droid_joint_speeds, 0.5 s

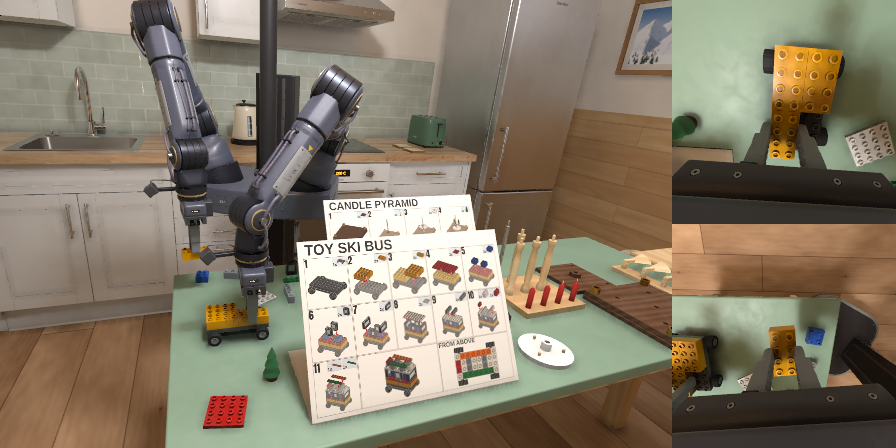R joints -26 49 -8 114 -29 27 105, 391 -66 891, 0 0 -100, -85 -53 0, 25. L joints 2 67 10 83 -48 42 -25, 531 121 812, 1 0 -100, -92 -40 -1, 30. Torso joints 595. Base. Camera 1252 353 1298, -94 -8 -34, -11 99 6

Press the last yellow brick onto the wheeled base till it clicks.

[0.00, 0.00, 0.00, 0.00, 0.00, 0.00, 0.00, 1.00, -0.01, 0.00, -0.01, 0.00, -0.01, 0.00, 0.01, 0.59, 0.001, 0.000, 0.000, 0.000]
